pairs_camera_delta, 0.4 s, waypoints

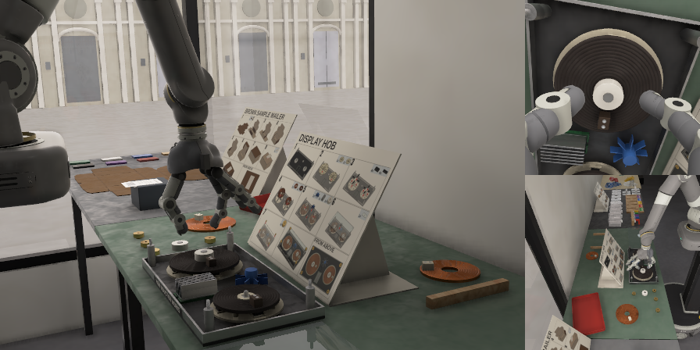R -135 97 1274, 5 98 20, 86 -14 48, 51, tips 0 -38 176, 30 124 157, 0 36 178, -30 124 157. Base. Camera 1292, -4 -98 -19

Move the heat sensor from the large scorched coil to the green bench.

position x=+11 y=+19 z=-21 rotation rx=-0.2 ry=+5.5 rz=+0.9 grip=+1 thumb thumb_x=+0 thumb_y=-1 thumb_z=+0 index index_x=+0 index_y=+0 index_z=+0 middle middle_x=+0 middle_y=+1 middle_z=+0 ring ring_x=+0 ring_y=+0 ring_z=+0 | base forward=+0 left=+0 turn_left=+0.0
